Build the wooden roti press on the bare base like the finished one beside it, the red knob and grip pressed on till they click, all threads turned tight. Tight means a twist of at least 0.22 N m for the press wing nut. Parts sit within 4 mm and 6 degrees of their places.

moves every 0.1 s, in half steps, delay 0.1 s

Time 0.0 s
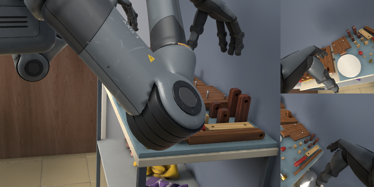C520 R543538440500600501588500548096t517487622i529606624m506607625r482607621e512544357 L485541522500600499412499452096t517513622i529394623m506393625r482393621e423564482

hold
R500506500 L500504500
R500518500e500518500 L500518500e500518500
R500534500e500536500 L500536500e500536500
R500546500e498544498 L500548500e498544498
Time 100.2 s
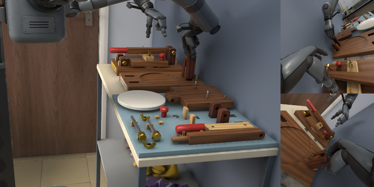C520 R555575580523597510475496597017t517529623i525562625m506563624r487542556e516500480 L524567645515598486427521566071t517513622i529394624m506456575r487460567e417538648

R500500500 L498500500
hold
hold
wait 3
R500500498
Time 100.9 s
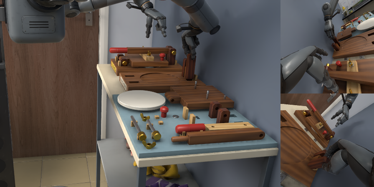C520 R555575581523597510474496597017t517529623i525562625m506563624r487542556e516500480 L524567645515598486427521566071t517513622i529394624m506456575r487460567e417538648

hold
R500498498
hold
R500498498
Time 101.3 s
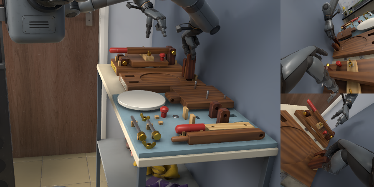C520 R555575580523597510474496597017t517529623i525562625m506563624r487542556e516500480 L524567645515598486427521566071t517513622i529394624m506456575r487460567e417538648

R500500498500502500500
R500502500498506500500
R500502502498508502500
R501500504
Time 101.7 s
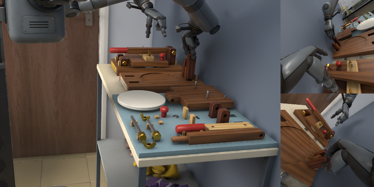C520 R555576580523597509477497597017t517529623i525562625m506563624r487542556e516499480 L524567645515598486427521566071t517513622i529394624m506456575r487460567e417538648

R503500506
R503500508
R505502505
R505502505
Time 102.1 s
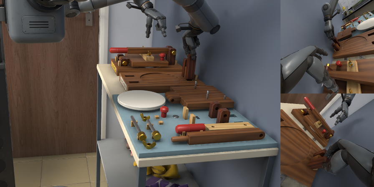C520 R556576581522597508478497598017t517529623i525562625m506563624r487542556e516500481 L524567645515598486427521566071t517513622i529394624m506456575r487460567e417538648

R503502506
R501504504
R500508502
R500510500
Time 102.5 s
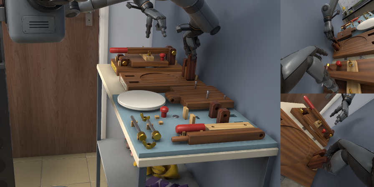C520 R557577582522597508478497598017t517529623i525562625m506563624r487542556e516501483 L524567645515598486427521566071t517513622i529394624m506456575r487460567e417538648

R500510500
R500510500
R500510498
R500510498
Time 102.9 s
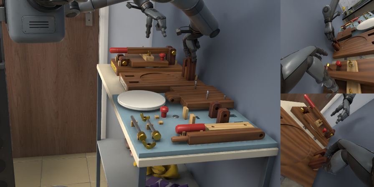C520 R557579583522597508478497598017t517529623i525562625m506563624r487542556e516502483 L524567645515598486427521566071t517513622i529394624m506456575r487460567e417538648

R500510500
R500510500
R498510500
R498508500
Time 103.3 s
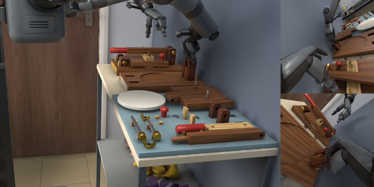C520 R557582582522597508478497598017t517529623i525562625m506563624r487542556e516504483 L524567645515598486427521566071t517513622i529394624m506456575r487460567e417538648

R500508500
R500508500
R498508500
hold
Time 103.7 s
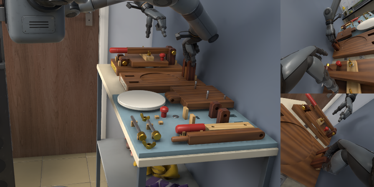C520 R556584583522597508478496598017t517529623i525562625m506563624r487542556e516505484 L524567645515598486427521566071t517513622i529394624m506456575r487460567e417538648

R500502498
hold
hold
R500502500t501512497i499492498m500495499r500501500 L502500500
R500500500t500504499i500497499m500498499r500501500
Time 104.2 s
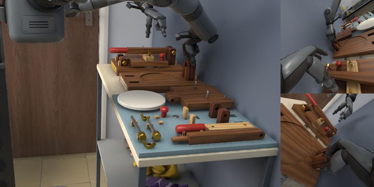C520 R556584582522597509478496598017t517529623i525562625m506563624r487542556e516505483 L524567645515598486427521566071t517513622i529394624m506456575r487460567e417538648

Rt500499500i500501500m500501500r500499500
Rt500499500i500501500m500501500r500499500
Rt500499500i500502500m500502500
Rt500498500i500502500m500502500
Rt501495500i501507500m500505500r500500502
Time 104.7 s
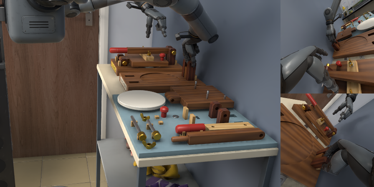C520 R556584582522597508478497598021t516526623i525564625m506565624r487542556e516505484 L524567645515598486427521566071t517513622i529394624m506456575r487460567e417538648

Rm500505500r500499505
Rt500498500r500498506
R500496500r500498506
R498480502t500501500r500500505 L498500500
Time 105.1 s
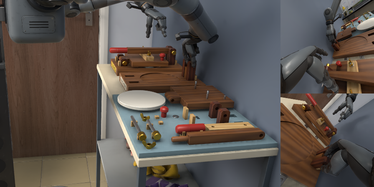C520 R557584582522597508478497598030t517522623i526570625m506569624r487540562e516505484 L524567645515598486427521566071t517513622i529394624m506456575r487460567e417538648

R498462498r500500504
R502456475500500502500
R506462448499500504500t500499500i500501500m500502500
R513484415497500507500 L502498498
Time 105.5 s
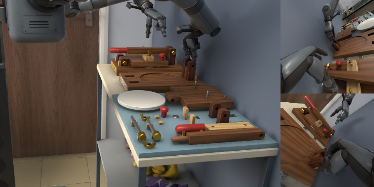C520 R557577579522597508478497598030t517523623i526570625m506570624r487540566e516501481 L524567646515598486427521566071t517513622i529394624m506456575r487460567e417538648

R515508390498500511500
R515520380498498512500
R515522382498498511500
R516522384498498511500
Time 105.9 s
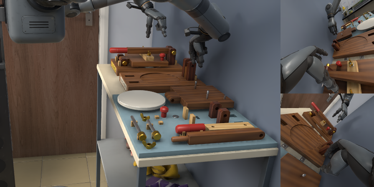C520 R560578556515599507478496597032t517522623i526571625m506572624r487540566e513501466 L525567645515598486427521566071t517513622i529394624m506456575r487460567e417538648

R514522384496498511500 L498500500
R514522384496498511500 L498500500
R516522384498498511500e481504460
R516522384498500511500
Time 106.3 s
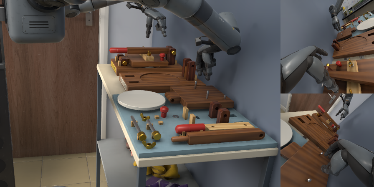C520 R562582531507600505477497597033t517522623i526571625m506572624r487540566e508503453 L524567645515598486427521566071t517513622i529394624m506456575r487460567e417538648

R514522386496500511500
R513520395496498511500
R512516409497498509500
R509512430499500506500
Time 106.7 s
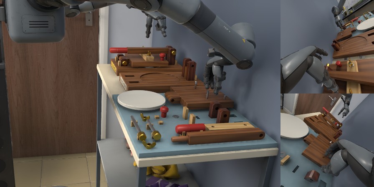C520 R565587507500600504476496597033t517522623i526571625m506572624r487540566e505505446 L524567645515598486427521566071t517513622i529394624m506456575r487460567e417538648

R506510450499500504500
R504504475
R501500494
hold
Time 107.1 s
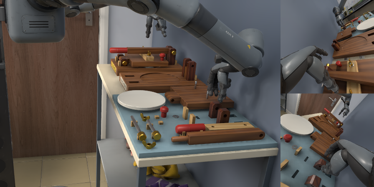C520 R566588498497600503476496597033t517522623i526571625m506572624r487540566e504506444 L524567645515598486427521566071t517513622i529394624m506456575r487460567e417538648

hold
R500500500
R500500498
hold
hold
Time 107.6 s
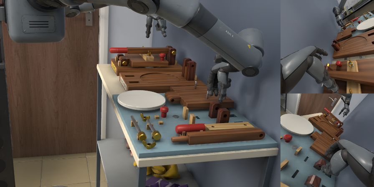C520 R566588498497600503476496597033t517522623i526571625m506572624r487540566e504506444 L524567645515598486427521566071t517513622i529394624m506456575r487460567e417538648

L500500500
hold
R500502500
R500514500
R500526500
R500530500
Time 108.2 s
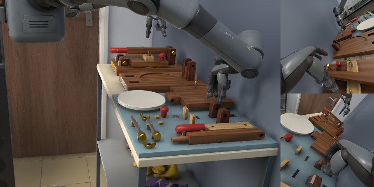C520 R566590498497600503476496597033t517522623i526571625m506572624r487540566e504507444 L524567645515598486427521566071t517513622i529394624m506456575r487460567e417538648

R500528502498498500500t500503500i500496500m500498500
R500522502t500505500i499494500m500495500
R498514500
R498506500t500504500i499494499m500495500
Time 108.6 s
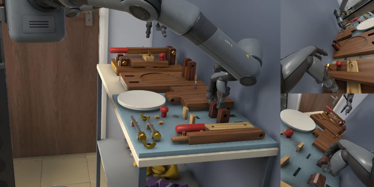C520 R566596498496600502476497597026t517525623i525567625m506569624r487540566e505510446 L524567645515598486427521566071t517513622i529394624m506456575r487460567e417538648

Rt500503500i499494499m500495500
R500500500t500503500i499494500m500495500
Rt500499500i500501500m500495500
Rt500501500i500499500m500499500
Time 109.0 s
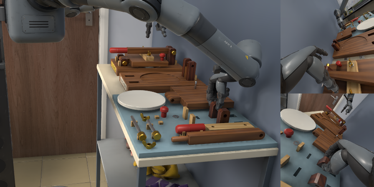C520 R566596498497600502476497597019t517527624i525563625m506563625r487540566e505511446 L524567645515598486427521566071t517513622i529394624m506456575r487460567e417538648

Rt501508499i500497499m500498499r500500499
Rt501515496i499493498m500496498r500500497
Rt502517495i499492497m500494497
R500496500m500493497r500500497
R500478500i499490497m500492497r500500497
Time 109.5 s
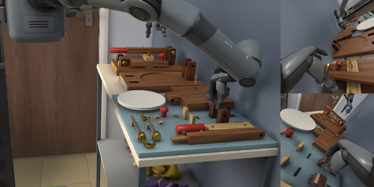C520 R566596498497600502476497597017t517529623i525563625m506563625r487540564e505511446 L524567645515598486427521566071t517513622i529394624m506456575r487460567e417538648

R498456500r500500497
R495430505r500500497
R486414514
R461432545r500501497e483452482
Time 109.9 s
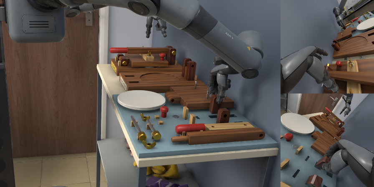C520 R566588498497600502476497597017t517529623i525562625m506563624r487540561e504506444 L524567645515598486427521566071t517513622i529394624m506456575r487460567e417538648

R433462576
R420488594
R418502596r500501499
R418510596
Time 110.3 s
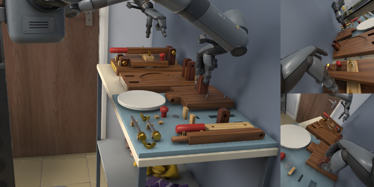C520 R554578513497600502476498597017t517529623i525562625m506562624r487541558e500498441 L524567645515598486428521566071t517513622i529394624m506456575r487460567e417538648

R418510596
R416510597r500501499
R416510595e522494535
R416510595
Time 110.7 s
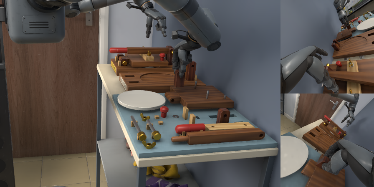C520 R536580533497600501475498597017t517529623i525562625m506562624r487542557e502497444 L524567645515598486427521566071t517513622i529394624m506456575r487460567e417538648

R416510595500500500500
R416510595
R418508594
R416510595
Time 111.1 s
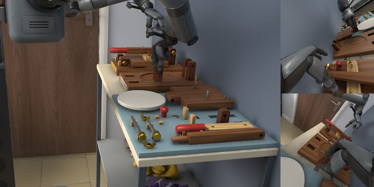C520 R517582554497600501476498597017t517529623i525562625m506562624r486543556e509495455 L524567645515598486427521566071t517513622i529394624m506456575r487460567e417538648

R418508594
R423508589
R432508578
R448510557
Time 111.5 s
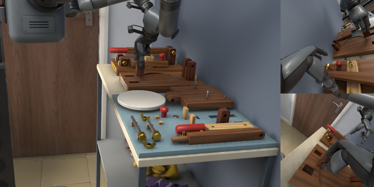C520 R500584574497600501475498597017t517529623i525562625m506562624r486543556e514491476 L524567645515598486427521566071t517513622i529394624m506456575r487460567e417538648

R467512536
R486508516
hold
hold
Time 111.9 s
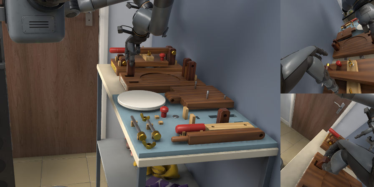C520 R492586583497600501476498597017t517529623i525562625m506562624r486543556e514489488 L524567646515598486427521566071t517513622i529394624m506456575r487460567e417538648

hold
hold
hold
R498500500
hold
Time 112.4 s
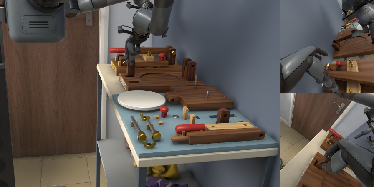C520 R492586583497600501476498597017t517529623i525562625m506562624r486543556e514490487 L524567645515598486427521566071t517513622i529394624m506456575r487460567e417538648

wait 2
R500500502502498500500
R500500502506498499500
R500504502506498501500
R498508500
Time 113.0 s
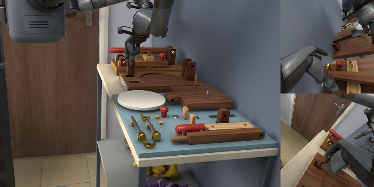C520 R492586583497600503475496597017t517529623i525562625m506562624r486543556e514491487 L524567645515598486427521566071t517513622i529394624m506456575r487460567e417538648

R498510500
R500512500
R500512500
R500500500
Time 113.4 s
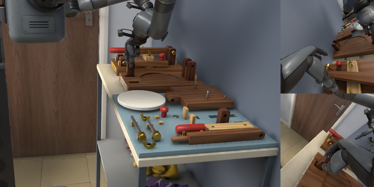C520 R492588584496600505474495596017t517529623i525562625m506562624r486543556e515494486 L524567645515598486427521566071t517513622i529394624m506456575r487460567e417538648

R500500498
hold
R500500500
hold
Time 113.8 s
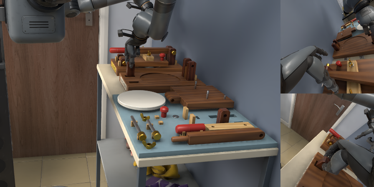C520 R492588584496600505474495596017t517528623i525562625m506562624r486543556e515493486 L524567645515598486427521566071t517513622i529394624m506456575r487460567e417538648

hold
R500496500
R500494500
R500492500
R498492498
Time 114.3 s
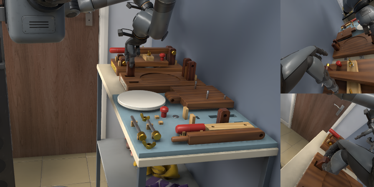C520 R492588584496600505474495596017t517528623i525562625m506562624r486543556e515493486 L524567645515598486427521566071t517513622i529394624m506456575r487460567e417538648

R498494498
hold
hold
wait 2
R500498500
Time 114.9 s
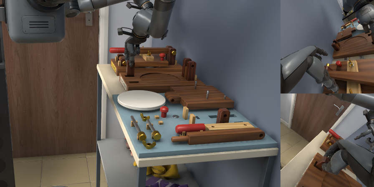C520 R492586583496600505474495596017t517528623i525562625m506562624r486543556e515492486 L524567645515598486427521566071t517513622i529394624m506456575r487460567e417538648

hold
hold
R500500500
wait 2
R500500500498502498500
R502502502494504499500
R501502504492504499500
R500502502492502499500t501516496i499492498
